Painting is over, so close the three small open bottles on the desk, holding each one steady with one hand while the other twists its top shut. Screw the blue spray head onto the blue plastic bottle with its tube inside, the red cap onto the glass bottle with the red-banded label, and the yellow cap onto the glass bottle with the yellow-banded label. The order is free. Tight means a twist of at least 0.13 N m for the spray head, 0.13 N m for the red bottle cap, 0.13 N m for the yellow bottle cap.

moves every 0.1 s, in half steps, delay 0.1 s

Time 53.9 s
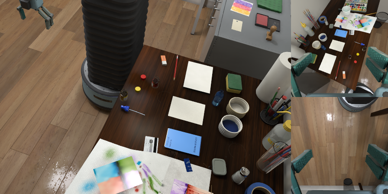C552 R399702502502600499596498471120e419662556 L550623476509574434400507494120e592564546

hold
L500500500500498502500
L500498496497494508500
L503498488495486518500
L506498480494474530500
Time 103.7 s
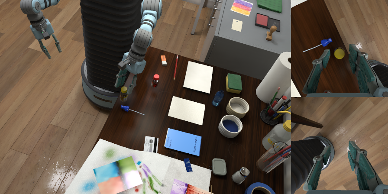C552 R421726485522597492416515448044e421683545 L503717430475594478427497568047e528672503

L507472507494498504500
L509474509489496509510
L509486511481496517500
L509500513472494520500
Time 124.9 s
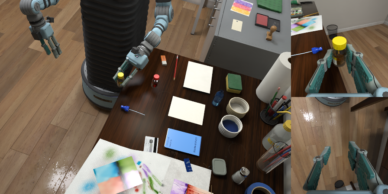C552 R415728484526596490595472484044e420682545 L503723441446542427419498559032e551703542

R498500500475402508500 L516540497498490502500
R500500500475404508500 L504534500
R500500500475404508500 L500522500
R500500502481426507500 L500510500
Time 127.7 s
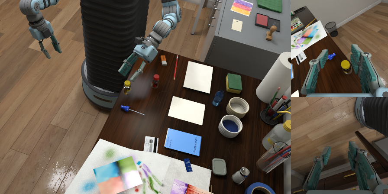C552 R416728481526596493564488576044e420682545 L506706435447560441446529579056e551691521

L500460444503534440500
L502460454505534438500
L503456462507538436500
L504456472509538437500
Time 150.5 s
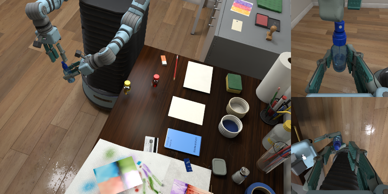C552 R432719466523597493409524535044e425677530 L437744466422562506510504599033e508703518

hold
hold
hold
hold
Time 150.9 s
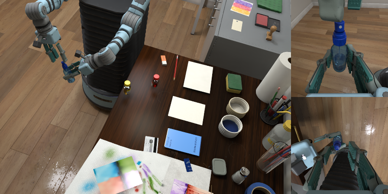C552 R432719466523597493409524535044e425677530 L437744466422562506510504599033e508703518

hold
hold
hold
hold
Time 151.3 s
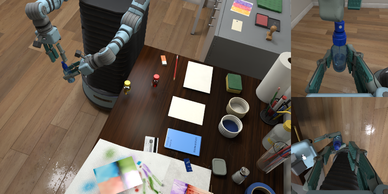C552 R432719466523597493409524535044e425677530 L437744466422562506510504599033e508703518

hold
hold
hold
hold
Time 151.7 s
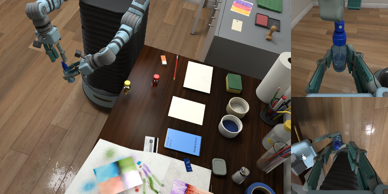C552 R432719466523597493409524535044e425677530 L437744466422562506510504599033e508703518

hold
hold
hold
hold
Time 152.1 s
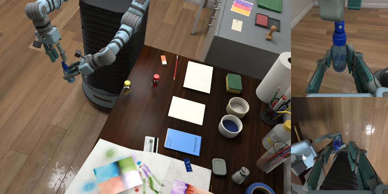C552 R432719466523597493409524535044e425677530 L437744466422562506510504599033e508703518

hold
hold
hold
hold
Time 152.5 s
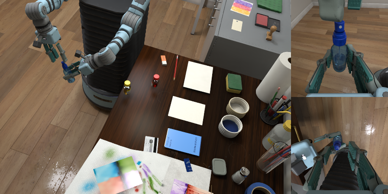C552 R432719466523597493409524535044e425677530 L437744466422562506510504599033e508703518

hold
hold
hold
hold
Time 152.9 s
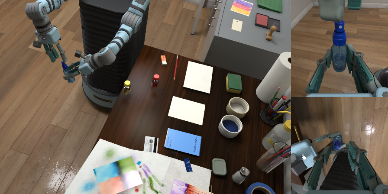C552 R432719466523597493409524535044e425677530 L437744466422562506510504599033e508703518

hold
hold
hold
hold
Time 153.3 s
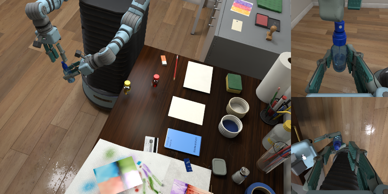C552 R432719466523597493409524535044e425677530 L437744466422562506510504599033e508703518

hold
hold
hold
hold
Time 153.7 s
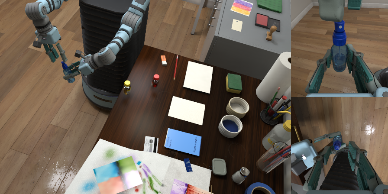C552 R432719466523597493409524535044e425677530 L437744466422562506510504599033e508703518

hold
hold
hold
hold
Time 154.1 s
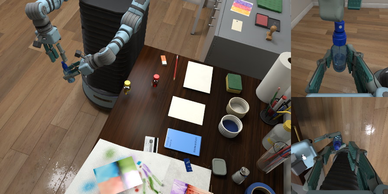C552 R432719466523597493409524535044e425677530 L437744466422562506510504599033e508703518

hold
hold
hold
hold
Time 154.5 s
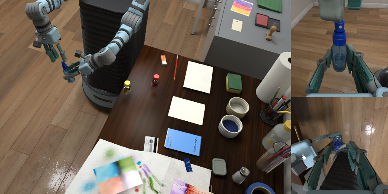C552 R432719466523597493409524535044e425677530 L437744466422562506510504599033e508703518

hold
R506508498
R510518495
R512530495
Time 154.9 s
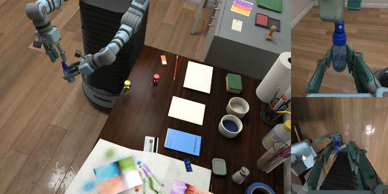C552 R433721466523597493409524535044e426677530 L437744466422562506510504599033e508703518

R510536497
R508532499
R508522499
R504512498
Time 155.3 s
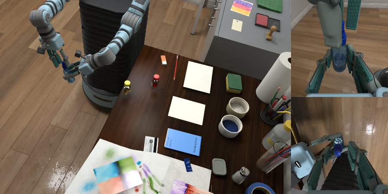C552 R435728466523597494409524535044e427678530 L437744466422562506510504599033e508703518

hold
hold
R500498500
hold
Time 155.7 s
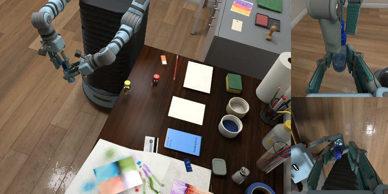C552 R435729465523597493409524535044e427678530 L437744466422562506510504599033e508703518

R500500500500500500460
R500500500500500500460
R500500500500500500460
R500498500500500500468
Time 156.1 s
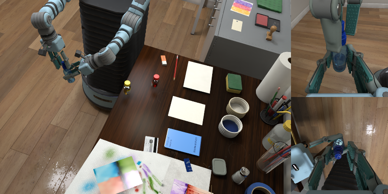C552 R436729465524597493410524535024e427678530 L437744466422562506510504599033e507703518

hold
hold
R498500502506524498500
R498500502516566495500
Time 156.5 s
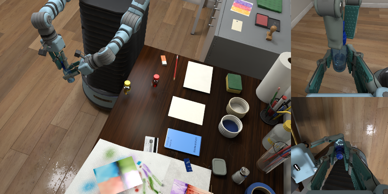C552 R436729465524597493410524537021e427678530 L437744466422563506511504599033e507703518

R498502500525594494500
R498502500527604492500
R498502500527606492500
R496502500529604492500
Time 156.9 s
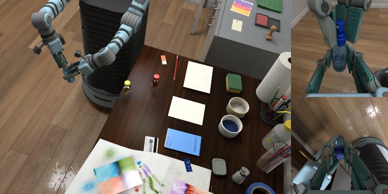C552 R434729464525597493457517589021e427679530 L437744466422562506511504599033e507703518

R496502500529606492500
R496500500527604494500 L502498500500500500500
R498502500527604494500
R498502498527602492500
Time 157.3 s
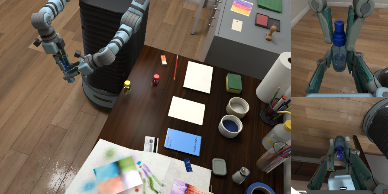C552 R432730463527596493534497594021e427678530 L437744466422563506510503599033e507703517

R498502498527606492500
R496500500527604494500
R496500500527606492500
R496502500527604492500
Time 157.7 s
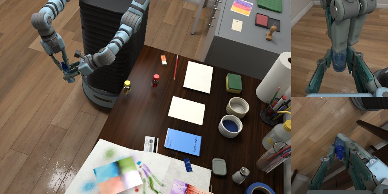C552 R431730465527596492589478540021e427678530 L437744466422563506510503599033e507703517

R498502500527604492500
R498500500527606494500
R498500500527606492500
R498502498527604492500
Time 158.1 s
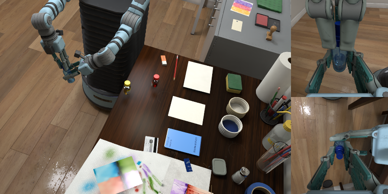C552 R431731467526596490587472460021e427678530 L437744466422563506510503599033e507703517

R496502498527604492500
R496500498525602492500
R496502498527604492500
R498502498527608492500
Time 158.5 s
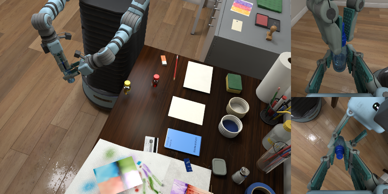C552 R433731468525596490531482407021e427676530 L437744465423563506510503599033e507703517

R496502498527606494500
R498502498527606494500
R496502498525606494500
R496500500525604494500
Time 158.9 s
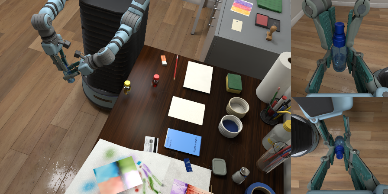C552 R435730468523597491453503412021e427676530 L437744465423563506510503599033e507703517

R496502500521588494500
R498502500514562495500
R498502498510544499500
R498502498508538499500
